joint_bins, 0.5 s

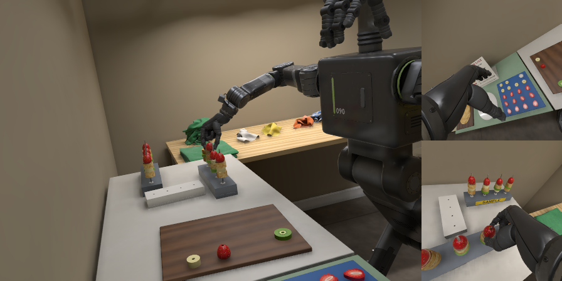R joints 82 109 -92 131 -130 54 -86, 345 -469 144, 29 25 -93, 64 -76 0, 15, tips 15 26 124, 15 68 125, 6 45 63, -10 42 56, -22 42 51. L joints 118 62 -56 104 91 -115 40, 360 327 484, 0 0 -100, -100 1 0, 96, tips 15 12 123, 21 -106 124, 4 -106 125, -13 -107 122, -28 -104 102. Torso joints 336. Base. Camera 785 761 480, -33 -91 -23, -92 37 -13

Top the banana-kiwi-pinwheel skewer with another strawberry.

125 126 122 127 119 123 134 0 128 128 128 128 128 128 128 128 128 128 128 128 128 128 128 128 128 128 128 128 128 128 255 128 128 128 128 128 128 128 128 128 128 128 128 128 128 128 128 128 128 128
